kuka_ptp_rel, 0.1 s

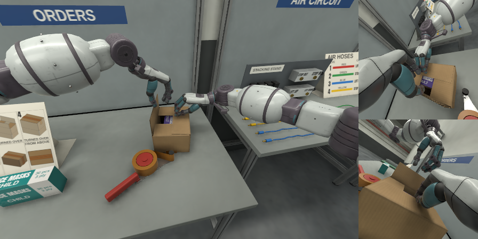R joints 110 36 -93 73 -15 50 87, 832 0 140, 2 62 -78, 1 78 62, 0, tips 20 60 150, 28 69 155, 6 63 153. L joints 122 45 -83 101 85 -61 11, 780 83 249, 0 0 -100, -68 73 0, 39, tips 21 -28 153, 30 -88 154, 6 -88 154. Torso joints 385. Base. Head 0 38. Camera 238 0 568, 79 0 -61, 0 -100 0

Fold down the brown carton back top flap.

L: PTP_REL {A1 -0.39, A2 0.14, A3 0.96, A4 -0.71, A5 3.19, A6 -0.85, A7 -5.61}
L: GRIP(39.6)
